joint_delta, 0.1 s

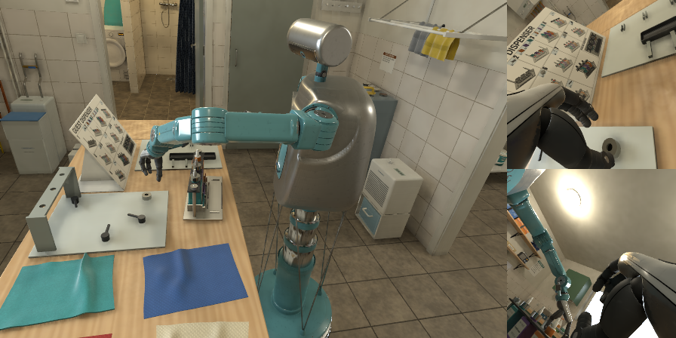R joints -13 14 23 119 121 -74 -77, 332 -189 204, 40 84 -37, 16 33 93, 22, tips 17 21 106, 17 73 108, 6 44 74. L joints 101 27 -123 78 86 -28 27, 597 125 113, -1 0 -100, -84 54 0, 50, tips 15 -14 125, 24 -79 125, 7 -79 125. Torso joints 393. Base. Camera 143 1079 740, 7 -87 -49, -99 -13 8

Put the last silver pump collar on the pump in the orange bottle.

R500501501504501502503501t500500500i500500500m500500500 L462469488445442514590499t500499500i500501500m500500500 T498 B500500500
